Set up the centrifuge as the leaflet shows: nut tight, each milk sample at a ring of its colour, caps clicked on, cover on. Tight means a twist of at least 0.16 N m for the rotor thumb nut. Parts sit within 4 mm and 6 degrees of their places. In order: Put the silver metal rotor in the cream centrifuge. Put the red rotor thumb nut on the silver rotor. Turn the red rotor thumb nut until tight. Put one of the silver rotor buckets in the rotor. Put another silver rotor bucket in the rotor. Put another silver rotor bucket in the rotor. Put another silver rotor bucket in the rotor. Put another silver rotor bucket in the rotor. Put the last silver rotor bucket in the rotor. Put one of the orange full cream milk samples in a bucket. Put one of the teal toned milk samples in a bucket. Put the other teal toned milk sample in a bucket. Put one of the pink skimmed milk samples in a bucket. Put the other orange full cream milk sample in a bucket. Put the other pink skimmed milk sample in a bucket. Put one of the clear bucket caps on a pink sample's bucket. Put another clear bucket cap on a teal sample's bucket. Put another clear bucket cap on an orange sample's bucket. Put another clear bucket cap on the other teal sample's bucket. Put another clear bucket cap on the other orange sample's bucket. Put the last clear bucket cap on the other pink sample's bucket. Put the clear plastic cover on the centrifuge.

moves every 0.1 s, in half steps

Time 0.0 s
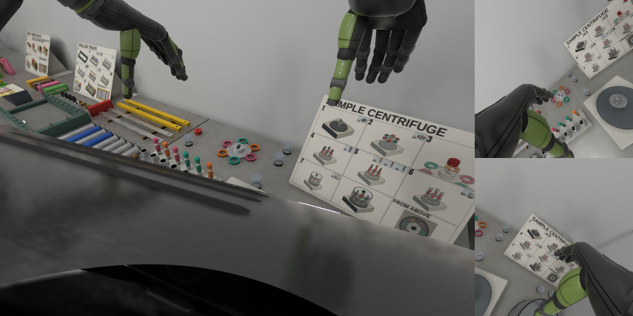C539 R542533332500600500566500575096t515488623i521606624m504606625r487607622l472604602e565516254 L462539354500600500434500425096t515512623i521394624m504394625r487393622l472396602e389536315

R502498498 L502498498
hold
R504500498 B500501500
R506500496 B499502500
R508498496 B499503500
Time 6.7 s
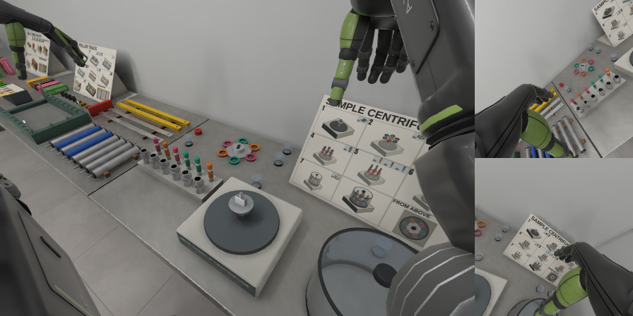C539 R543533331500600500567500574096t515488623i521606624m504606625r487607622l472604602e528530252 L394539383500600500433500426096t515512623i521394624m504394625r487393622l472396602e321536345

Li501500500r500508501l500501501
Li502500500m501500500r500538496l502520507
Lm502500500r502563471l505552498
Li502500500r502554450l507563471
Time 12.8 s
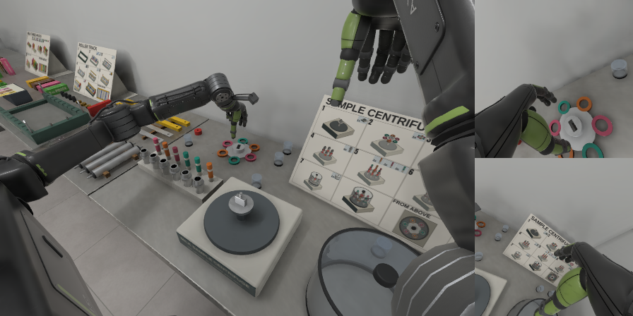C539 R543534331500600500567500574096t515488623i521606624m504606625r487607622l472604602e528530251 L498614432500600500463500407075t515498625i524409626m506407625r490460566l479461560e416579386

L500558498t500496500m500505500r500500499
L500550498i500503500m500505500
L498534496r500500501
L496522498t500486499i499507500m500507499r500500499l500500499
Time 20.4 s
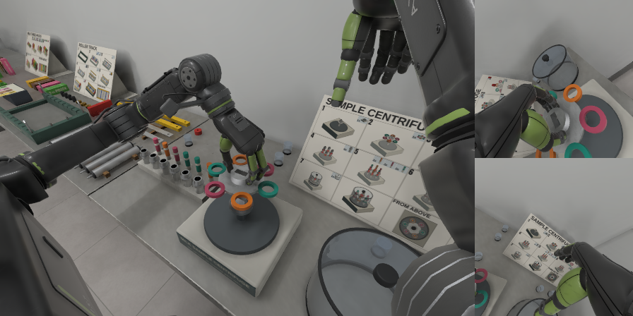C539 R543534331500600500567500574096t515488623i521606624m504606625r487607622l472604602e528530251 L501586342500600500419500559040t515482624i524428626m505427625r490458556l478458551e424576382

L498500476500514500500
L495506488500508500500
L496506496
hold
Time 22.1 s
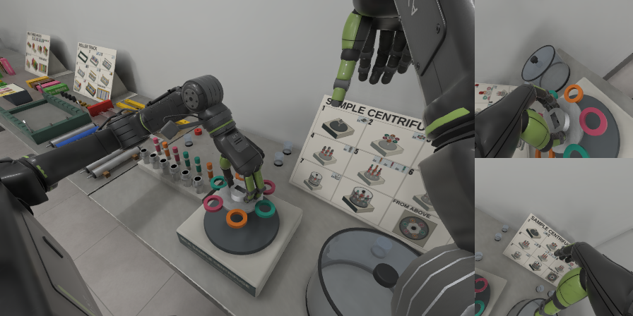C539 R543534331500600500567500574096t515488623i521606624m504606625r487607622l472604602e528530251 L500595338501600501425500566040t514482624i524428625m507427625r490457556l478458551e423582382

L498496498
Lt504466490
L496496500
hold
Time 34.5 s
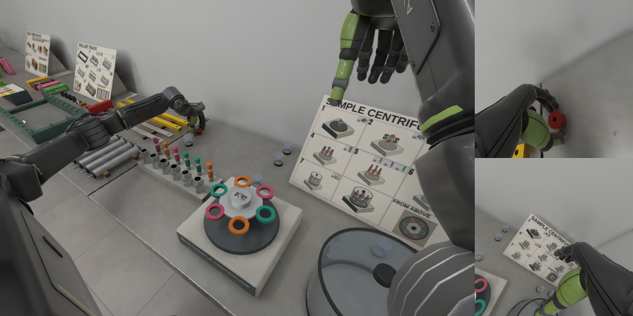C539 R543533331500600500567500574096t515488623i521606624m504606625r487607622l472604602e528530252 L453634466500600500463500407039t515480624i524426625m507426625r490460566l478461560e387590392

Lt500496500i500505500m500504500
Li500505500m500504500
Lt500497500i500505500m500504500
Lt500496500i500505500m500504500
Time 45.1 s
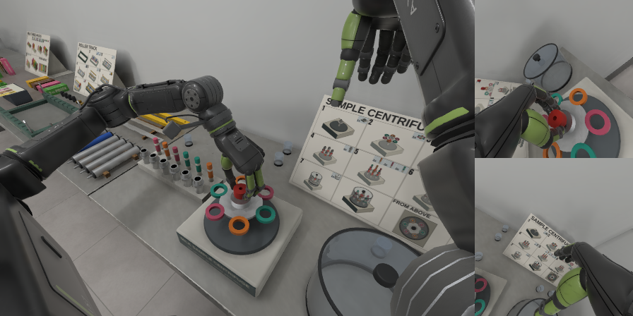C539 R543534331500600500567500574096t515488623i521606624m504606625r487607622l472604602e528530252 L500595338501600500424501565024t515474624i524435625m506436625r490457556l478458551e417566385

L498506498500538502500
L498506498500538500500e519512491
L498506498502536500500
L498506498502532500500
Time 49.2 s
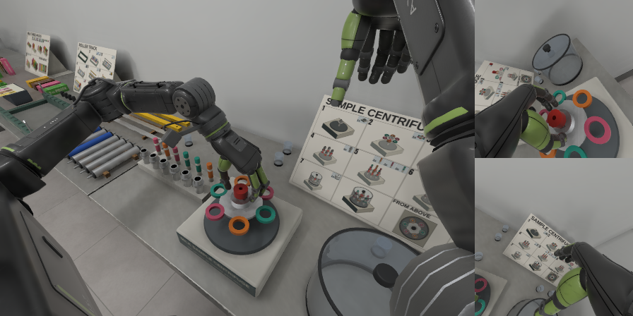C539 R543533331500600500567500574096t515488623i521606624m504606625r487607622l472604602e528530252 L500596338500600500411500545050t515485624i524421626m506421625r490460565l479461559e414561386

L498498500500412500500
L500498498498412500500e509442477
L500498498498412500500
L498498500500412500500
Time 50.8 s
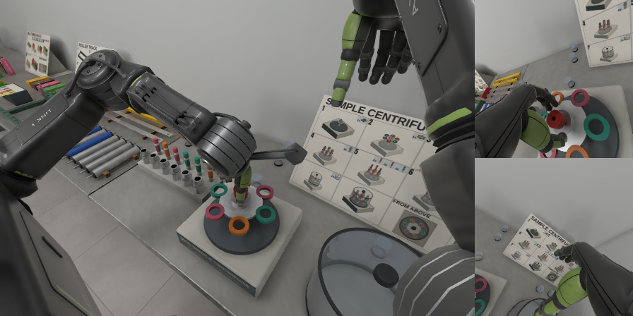C539 R543534331500600500567500574096t515488623i521606624m504606625r487607622l472604602e528530252 L500596338500600500497500400050t515485624i524421626m506421625r490460566l479461560e438539357

L496498500
Lt500495500i500505500m500505500
hold
Lt500495500i500506500m500505500
Lt500496500i500506500m500505500
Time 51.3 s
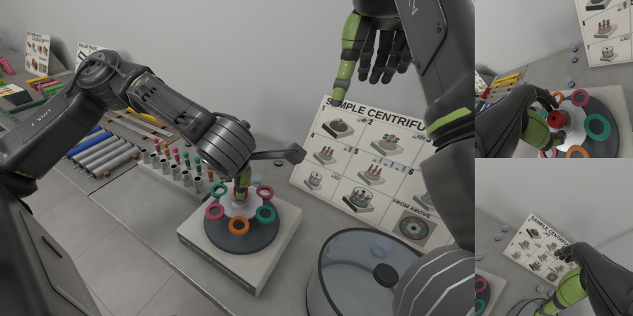C539 R543534331500600500567500574096t515488623i521606624m504606625r487607622l472604602e528530252 L500596338500600500497500400040t515481624i524426626m506426625r490460566l479461560e438539358

Lt500496500i500506500m500505500
Lt500496500i500506500m500505500
Lt500496500i500506500m500505500
Lt500496500i500506500m500504500
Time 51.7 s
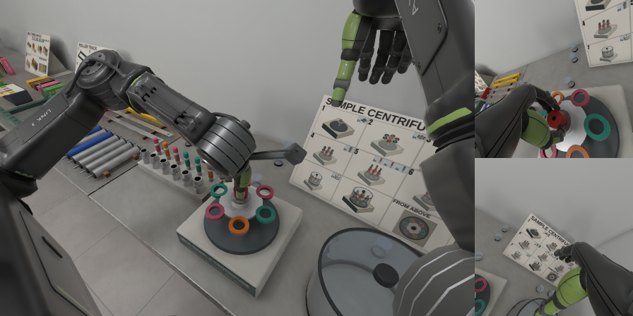C539 R543534331500600500567500574096t515488623i521606624m504606625r487607622l472604602e528530252 L500596338500600500497500400031t515477624i524432626m506431625r490460566l479461560e438539358

Lt500501500i500502500m500505500
Lt500501500m500505500
Lt501493498i499506498m500502499
Lt502479495i498512497m500506497r500500498l500500498
Lt503469490i498516495m500511495r500500497
Lt502476493i498514496m500509496l500500497
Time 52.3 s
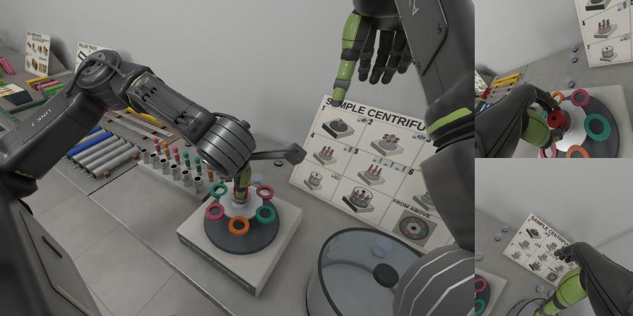C539 R543534331500600500567500574096t515488623i521606624m504606625r487607622l472604602e528530252 L500596338500600500497500400025t514474624i524435626m506435625r490460564l479461558e438539358

Lr500500497l501500497
Lm500510496r500500497
Ll501500498
Lt503477493r500500497l500500498
hold
Lr500499497l500500498
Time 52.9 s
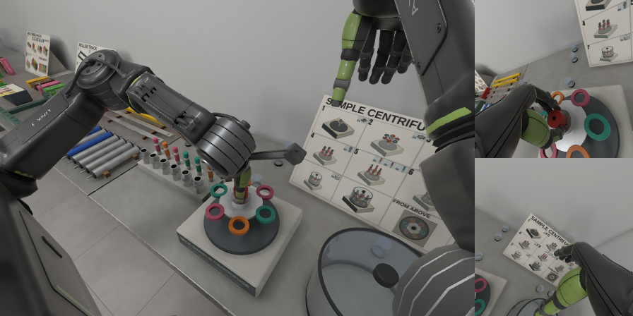C539 R543534331500600500567500574096t515488623i521606624m504606625r487607622l472604602e528530252 L500596338500600500497500400025t514475624i524435626m506435625r491460559l479461554e438539358

L498498500500504500500
L498498500500510500500
L498498500500516500500r499499498l500499499
L498500500500522500500
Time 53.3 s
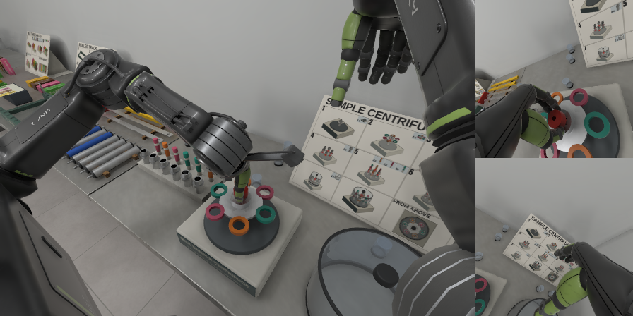C539 R543534331500600500567500574096t515488623i521606624m504606625r487607622l472604602e528530252 L500596338500600500490500400025t515475624i524435626m506435625r491459557l479460553e437539359

L498500500500528498500
L498500500500532498500t504475492i498515495m499510496r500498499l500499499
L498500500500534500500t504472491i497517495m499512496
L498500500500536500500t504469489i497518494m499513495l500499499
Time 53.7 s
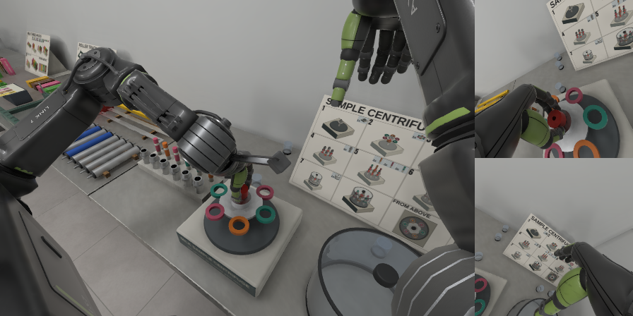C539 R543534331500600500567500574096t515488623i521606624m504606625r487607622l472604602e528530252 L500596338500600500468500405024t515475624i524435626m506435625r490457556l478459551e433539363

L498502500500536500500t504468488i497519493m500513494
L498502500500538500500e477502521
L498500500500538500500
L500500498500536500500
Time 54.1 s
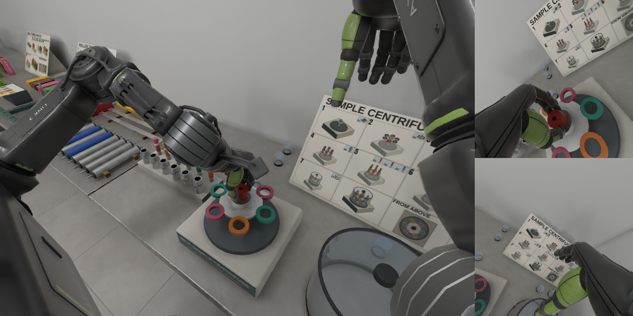C539 R543534331500600500567500574096t515488623i521606624m504606625r487607622l472604602e528530252 L500596338500600500443500418024t515475624i525436626m506436625r490457556l478458551e428539368

L500500500500536500500
L500500500500538500500
L500500500500538500500
L500500500500536500500
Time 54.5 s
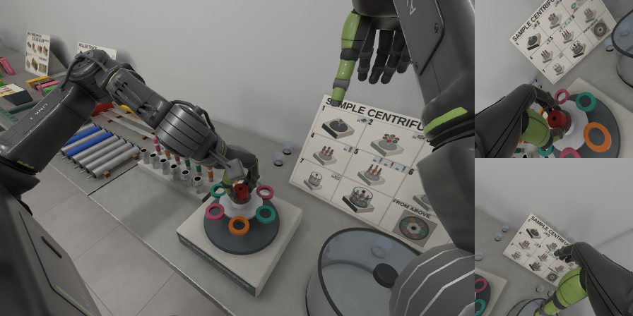C539 R543533331500600500567500574096t515488623i521606624m504606625r487607622l472604602e528530252 L500596338500600501423500436024t515475624i525436626m506436624r490457556l478458551e424542373

L498500500498536498500
L498500500498538498500
L498500500500538500500e477514519
L498502500500536500500
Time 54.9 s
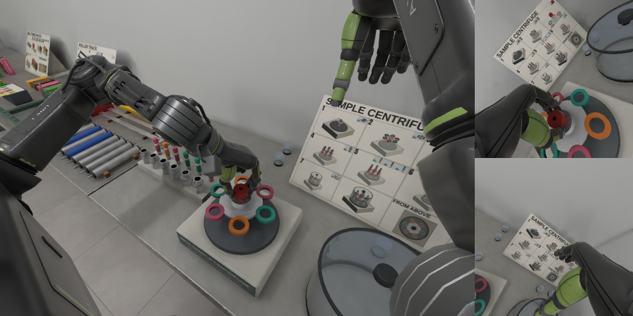C539 R543534331500600500567500574096t515488623i521606624m504606625r487607622l472604602e528530252 L500596338500600500409500459024t515475624i525436626m506436624r490457556l478458551e419546378

L498500500500536500500
L498500500500536500500
L498500500500536500500
L498500500500536500500
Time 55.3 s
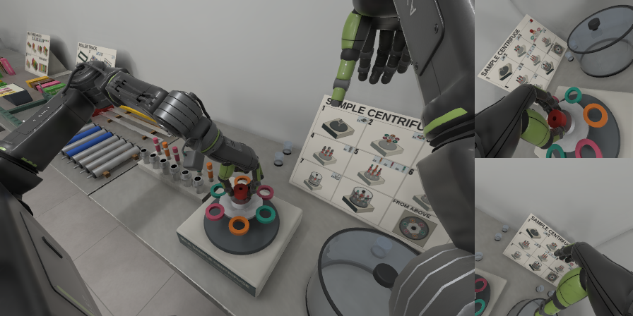C539 R543534331500600500567500574096t515488623i521606624m504606625r487607622l472604602e528530252 L500596338500600500401500485024t516475624i525436626m506436624r490457556l478458551e415550382

L500500500500538500500
L500500500500538498500e491520513
L500500500500536498500
L500500500500536500500
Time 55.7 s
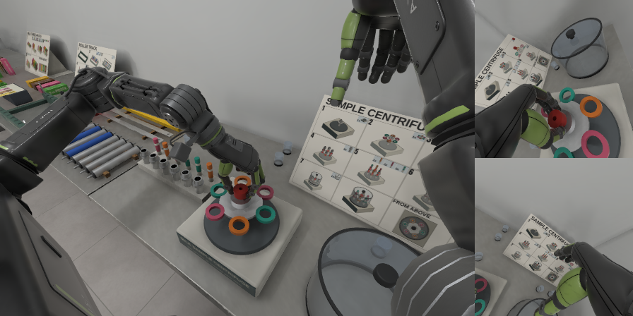C539 R543533331500600500567500574096t515488623i521606624m504606625r487607622l472604602e528530251 L500596338500600500401500513024t516475624i525436626m506436624r490457556l478458551e413554384

L498500500500536500500
L498502500500536500500
L498500500500538500500
L498500500500538500500m499511496
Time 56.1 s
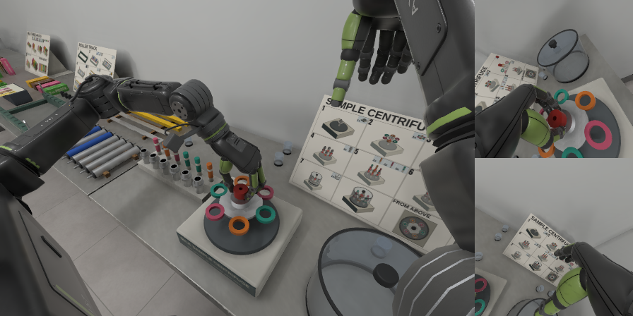C539 R543534331500600500567500574096t515488623i521606624m504606625r487607622l472604602e528530251 L501596338500600500408500539024t516475624i525435626m506436624r490457556l478458551e414559386

L498500500500536500500
L498502500500536500500
L498502500500538500500
L498502500500538500500
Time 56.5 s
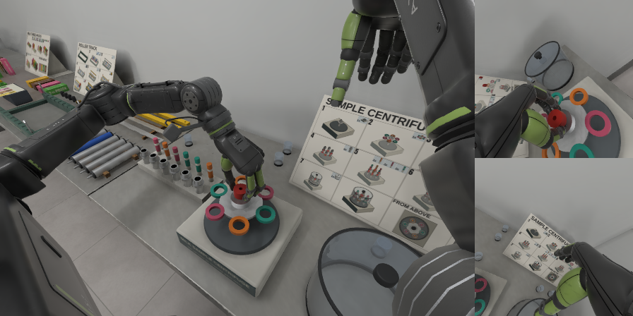C539 R543533331500600500567500574096t515488623i521606624m504606625r487607622l472604602e528530251 L501596338501600500422500563024t517474624i525435626m505436625r490457556l478458551e416564385

L498502500500536502500e519512491
L498500500500536502500
L498500500500538500500t501468488m500511495
L498502498500538500500
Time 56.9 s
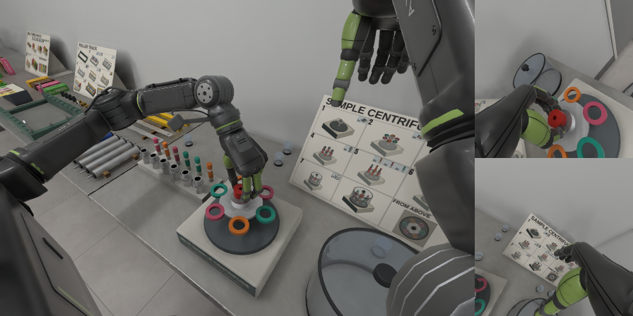C539 R543533331500600500567500574096t515488623i521606624m504606625r487607622l472604602e528531252 L501596338500600500442500582023t517474624i525435626m505436625r490457556l478458551e421567383

L498502498500536500500
L498502500500536500500
L498502500502538500500
L498502500502538502500e529498480
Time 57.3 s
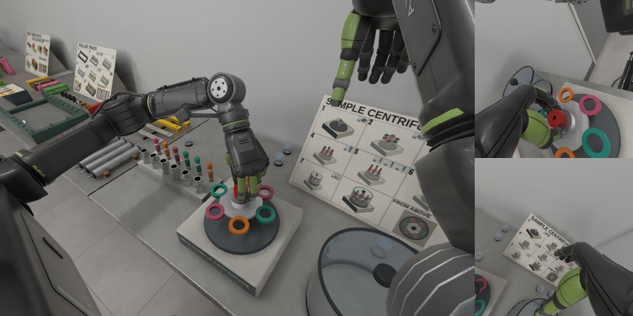C539 R543533331500600500567500574096t515488623i521606624m504606625r487607622l472604602e528531252 L501596338501600500466501594023t516474624i525435626m506436624r490457556l478458551e426569380

L498502500500538502500
L498500500500536500500
L496500500500534500500
L496500500502532500500
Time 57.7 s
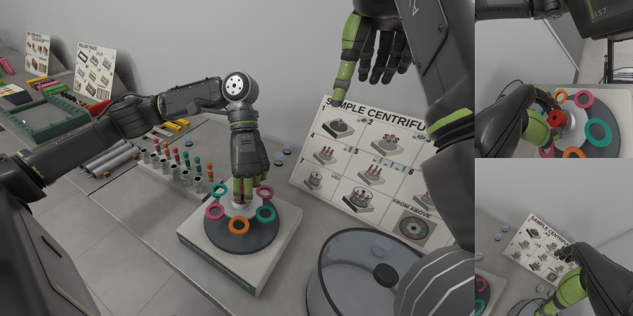C539 R543534331500600500567500574096t515488623i521606624m504606625r487607622l472604602e528530251 L501596338500600499492501600023t515474624i525435626m506436624r490457556l478458551e432569376

L498500500502528500500
L498500500502522502500
L498500500500516502500
L498500500500510500500
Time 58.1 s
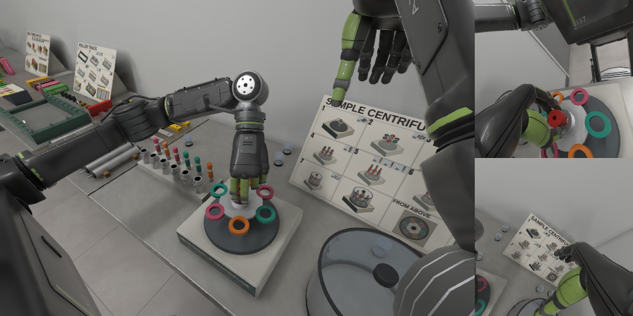C539 R543534331500600500567500574096t515488623i521606624m504606625r487607622l472604602e528530251 L501596338500600499509501600023t515474624i525435626m506436624r490457556l478458551e437569372

L498500500502506500500
L498500500502502500500
hold
hold
L496498500t501484496i498510497m500506498
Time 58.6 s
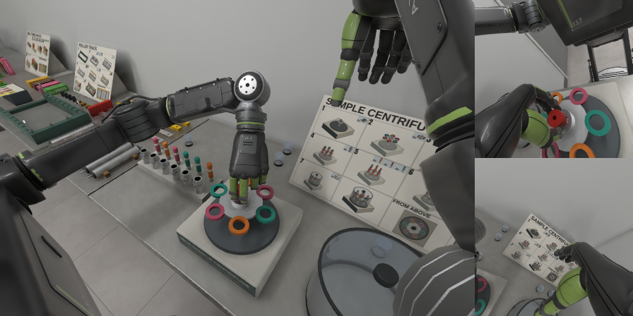C539 R543534331500600500567500574096t515488623i521606624m504606625r487607622l472604602e528530251 L501596338500600500512500599023t515474624i525435626m506436624r490457556l478458551e437569371

L494496500500496500500t500501500i500501500m500501500
L494496500500488500500t500502500i500498500m500498500
L494498500500476500500t500504500i500496500m500496500
L496498502500460500500t501508500i500489500m500489500r500501502l500501501e466498528
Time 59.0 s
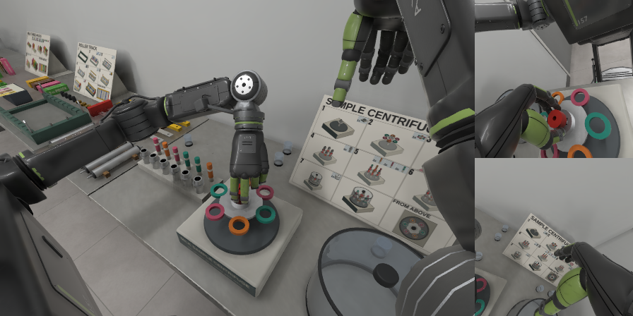C539 R543534331500600500567500574096t515488623i521606624m504606625r487607622l472604602e528530251 L501596338500600500506500600028t515477624i525433626m506434625r490457556l478458551e435569374

L496498502500446500500t501512500i499486499m500484500r500504503l501503503
L496496500502430500500t500508500i499491499m500490500r500501505l501502505
L498498498500418500500t500503500r500501504
L498496500500414498500t500499500i499500500m501501500r500499505e438478534
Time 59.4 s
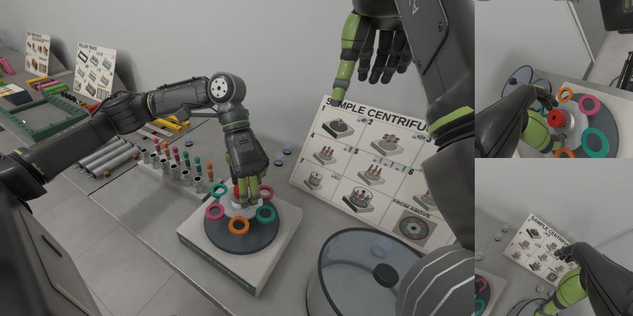C539 R543534331500600500567500574096t515488623i521606624m504606625r487607622l472604602e528530251 L500596338499600501455499589051t515487624i524421625m506420625r490459560l479461555e424568382

L496498500500414498500r500501505l500499503
L496498500500414500500
L496496498498412500500t500499500r500500502l500500502
L498496498498412498500r500500501l500500501
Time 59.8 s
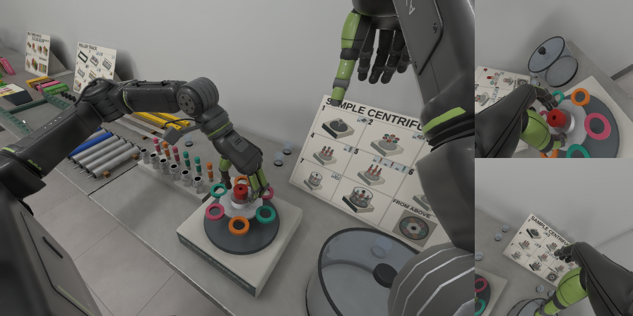C539 R543533331500600500567500574096t515488623i521606624m504606625r487607622l472604602e528530252 L500596338499600501415499552050t515486624i524421625m507421625r490460565l479460558e414560385

L498496498500412498500l500501501e491436487
L498498498500412500500
L498498498500414500500
L498498500500412500500l500500501e536450460
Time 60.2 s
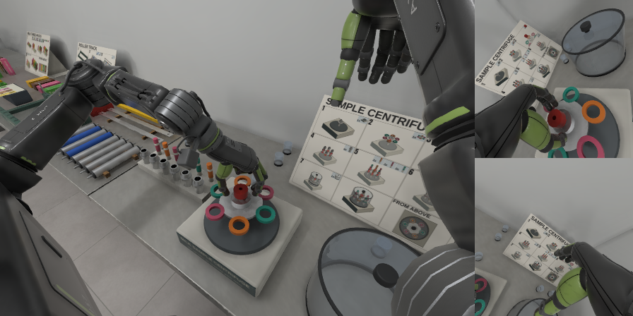C539 R543533331500600500567500574096t515488623i521606624m504606625r487607622l472604602e528530252 L500596338500600500400500490049t515485624i524421625m507421625r490460566l479461559e415547381

L498496500500412500500
L498498498500412500500
L498500498500412500500e556466440
L498498498500412500500
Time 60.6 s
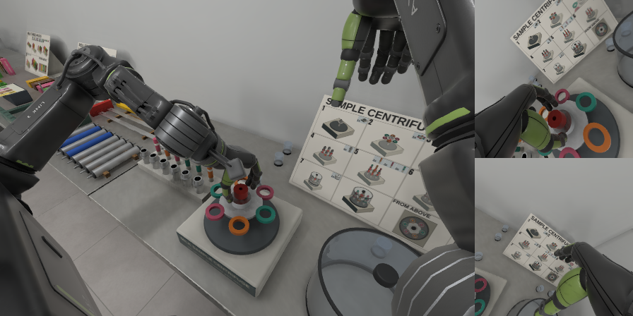C539 R543534331500600500567500574096t515488623i521606624m504606625r487607622l472604602e528530252 L500596338500600500426500432049t515485624i524421625m507421625r490460566l478461560e425538370

L498498498500414500500
L498498498500424500500e551506453
L496498500500438500500e544520467
L496498500500454500500
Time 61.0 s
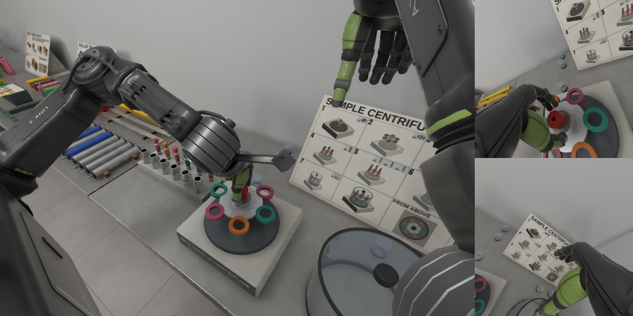C539 R543534331500600500567500574096t515488623i521606624m504606625r487607622l472604602e528530252 L500596338500600500481500402049t515485624i524421625m507421625r490460566l478461560e435539360

L496498500500468500500
L496498498500482500500
hold
hold
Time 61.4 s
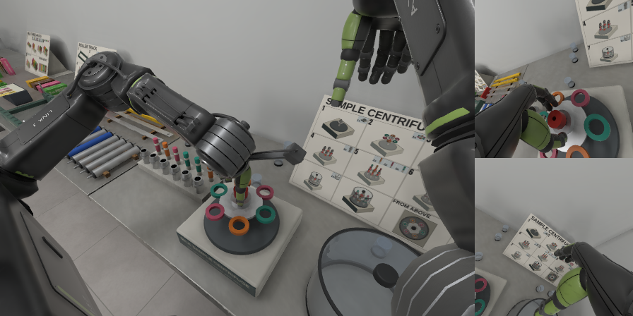C539 R543534331500600500567500574096t515488623i521606624m504606625r487607622l472604602e528530252 L500596338500600500497500400049t515485624i524421625m507421625r490460566l478461560e438540358

L498498500
Lt500495500i500505500m500505500
hold
Li500505500
Lt500496500i500505500m500504500
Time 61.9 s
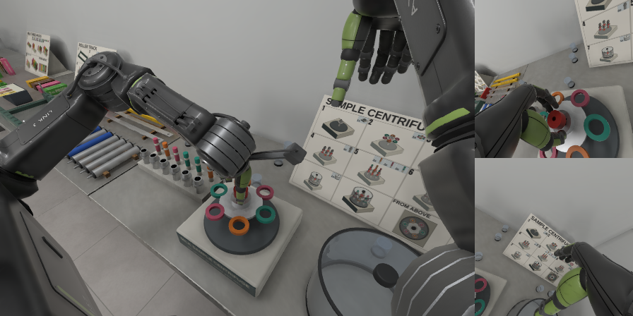C539 R543534331500600500567500574096t515488623i521606624m504606625r487607622l472604602e528530252 L500596338500600500497500400040t515481624i524426625m507426625r490460566l478461560e438540358

Lt500496500i500504500m500504500
Li500504500m500504500
Lt500496500i500504500m500504500
Lt499496500i500504500m500504500
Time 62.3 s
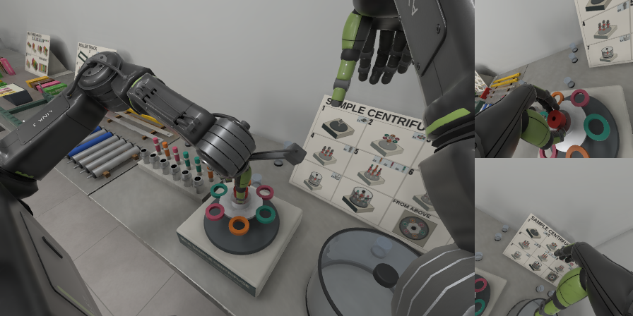C539 R543534331500600500567500574096t515488623i521606624m504606625r487607622l472604602e528530252 L500596338500600500497500400033t516478624i524430625m507430625r490460566l478461560e438540358

Lt499500500i500504500m500504500
Li500504500m500504500
Lt500498500i499500500m499500500
L498500500t501485497i499504499m499504498r500500499l501500499
L498502500500502500500t502473492i499510497m499509496r500500497l501500497
